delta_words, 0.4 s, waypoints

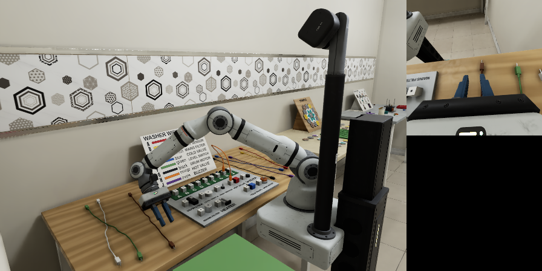R -152 534 842, 49 67 -56, -76 2 -65, 26. Base. Camera 1415, -1 25 97, 100 3 0

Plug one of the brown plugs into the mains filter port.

R left 10 down 9 near 17 tipnear 2 cw 4 tipright 1 B500500500
